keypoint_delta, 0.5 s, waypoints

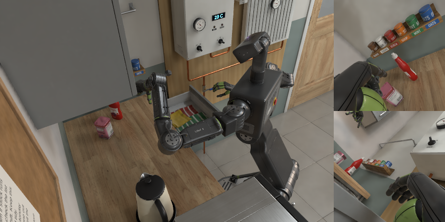R 258 1107 1547, -90 44 1, -44 -89 -13, 52, tips 15 13 124, 21 80 125, 4 80 125, -13 81 121, -27 83 110. L -204 782 1117, -20 96 18, 72 27 -65, 72, tips 15 13 123, 15 -106 124, 6 -44 74, -10 -40 66, -22 -39 59. Base. Camera 2002, -6 62 78, 100 9 0

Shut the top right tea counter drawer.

R561533477498502500498494488t500500500i500499500m500500500r500499500l500500500 L500501500497499502503501496t500500500i500500500m500500500r500500499l500500500 B500500500
